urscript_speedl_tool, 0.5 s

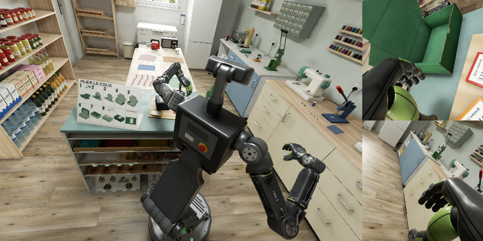R 696 688 631, 10 91 41, 21 -42 88, 47, tips 15 16 125, 21 77 125, 4 78 125, -12 78 121, -28 80 109. L 116 713 1247, 13 99 2, -74 8 67, 67, tips 15 -6 124, 21 -88 126, 4 -87 125, -12 -88 122, -28 -91 109. Base. Camera 1701, 8 63 77, 99 -12 0

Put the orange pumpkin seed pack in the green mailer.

speedl(in_tool([0.001, 0.000, 0.000, 0.00, 0.00, 0.00]), a=5) # right
rq_move(130) # right
set_thumb([0.000, 0.000, 0.000]) # right
set_index([0.000, 0.000, 0.000]) # right
set_middle([0.000, 0.000, 0.000]) # right
set_ring([0.000, 0.000, 0.000]) # right
set_little([0.000, 0.000, 0.000]) # right
speedl(in_tool([0.044, 0.096, 0.026, -0.15, 0.17, -0.41]), a=5) # left
rq_move(78) # left
set_thumb([0.000, 0.000, 0.000]) # left
set_index([0.000, 0.000, 0.000]) # left
set_middle([0.000, 0.000, 0.000]) # left
set_ring([0.000, 0.000, 0.000]) # left
set_little([0.000, 0.000, 0.000]) # left
set_base([0.000, 0.000, 0.000])
